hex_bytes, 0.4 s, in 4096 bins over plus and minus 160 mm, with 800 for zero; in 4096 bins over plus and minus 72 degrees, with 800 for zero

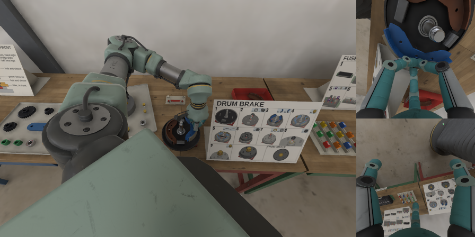R 522 216 -148, 0 100 0, -67 0 74, 142, tips 0 -82 147, 71 41 147, -71 41 147. L 83 556 365, 6 100 2, -81 4 58, 1, tips 0 7 144, 7 2 140, -6 -9 145. Base. Head 48 54. Camera 674, 0 81 59, 100 0 0

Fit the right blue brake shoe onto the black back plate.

80080080080080080000080080080080080080080080080081A8068627F87F5801D0F800800800800800800800800800800800800800800
